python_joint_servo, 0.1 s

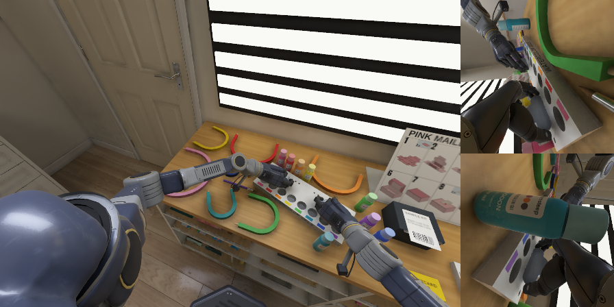R joints 73 54 -117 100 -5 -21 -8, 537 -194 47, 78 -27 -57, 33 94 0, 80, tips 15 0 124, 24 94 126, 7 94 125, -10 40 66, -21 39 60. L joints 36 52 -87 68 107 -29 -130, 610 20 47, 77 -27 -57, 33 94 0, 80, tips 14 1 124, 24 -94 125, 6 -95 125, -10 -40 66, -21 -39 60. Torso joints 553. Base. Camera 108 32 656, 64 28 -72, 40 -92 0
right.servo_j([1.272, 0.944, -2.044, 1.741, -0.084, -0.363, -0.132])
right.gripper.move(0.080)
right.move_thumb(0.015, 0.000, 0.124)
right.move_index(0.024, 0.094, 0.126)
right.move_middle(0.007, 0.094, 0.125)
right.move_ring(-0.010, 0.040, 0.066)
right.move_little(-0.021, 0.039, 0.060)
left.servo_j([0.624, 0.906, -1.527, 1.186, 1.872, -0.515, -2.276])
left.gripper.move(0.080)
left.move_thumb(0.014, 0.001, 0.124)
left.move_index(0.024, -0.094, 0.125)
left.move_middle(0.006, -0.095, 0.125)
left.move_ring(-0.010, -0.040, 0.066)
left.move_little(-0.021, -0.039, 0.060)
torso.move(0.553)
base.move(0.000, 0.000, 0.000)

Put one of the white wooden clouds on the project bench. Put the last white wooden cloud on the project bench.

right.servo_j([1.273, 0.942, -2.043, 1.733, -0.086, -0.357, -0.132])
right.gripper.move(0.066)
right.move_thumb(0.015, 0.004, 0.125)
right.move_index(0.024, 0.097, 0.126)
right.move_middle(0.007, 0.092, 0.125)
right.move_ring(-0.010, 0.040, 0.065)
right.move_little(-0.021, 0.040, 0.059)
left.servo_j([0.618, 0.903, -1.520, 1.176, 1.871, -0.516, -2.281])
left.gripper.move(0.066)
left.move_thumb(0.015, -0.003, 0.125)
left.move_index(0.023, -0.093, 0.126)
left.move_middle(0.006, -0.092, 0.125)
